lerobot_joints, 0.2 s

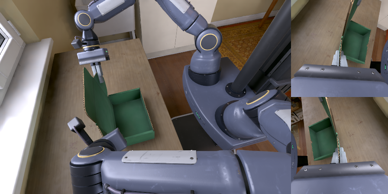R joints 24 45 41 73 -12 67 -64, 569 -127 165, 2 61 -79, 97 -22 -14, 3. L joints 22 40 33 78 -4 63 -66, 561 135 166, 6 -60 -80, -95 -29 14, 3. Torso joints 480. Base. Camera 460 332 612, -10 -58 -81, -97 24 -5
{"right_j1.pos": 24.5, "right_j2.pos": 45.0, "right_j3.pos": 41.3, "right_j4.pos": 72.9, "right_j5.pos": -11.7, "right_j6.pos": 67.3, "right_j7.pos": -64.1, "right_grip.pos": 2, "left_j1.pos": 21.8, "left_j2.pos": 39.5, "left_j3.pos": 32.6, "left_j4.pos": 77.6, "left_j5.pos": -3.9, "left_j6.pos": 62.7, "left_j7.pos": -65.8, "left_grip.pos": 2, "t1.pos": 479.8, "forward.pos": 0.0, "left.pos": 0.0, "turn_left.pos": 0.0}

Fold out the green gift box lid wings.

{"right_j1.pos": 23.8, "right_j2.pos": 49.7, "right_j3.pos": 42.7, "right_j4.pos": 65.8, "right_j5.pos": -12.0, "right_j6.pos": 75.8, "right_j7.pos": -71.4, "right_grip.pos": 4, "left_j1.pos": 22.2, "left_j2.pos": 44.5, "left_j3.pos": 34.5, "left_j4.pos": 70.3, "left_j5.pos": -4.5, "left_j6.pos": 71.7, "left_j7.pos": -73.9, "left_grip.pos": 4, "t1.pos": 479.8, "forward.pos": 0.0, "left.pos": 0.1, "turn_left.pos": 0.0}
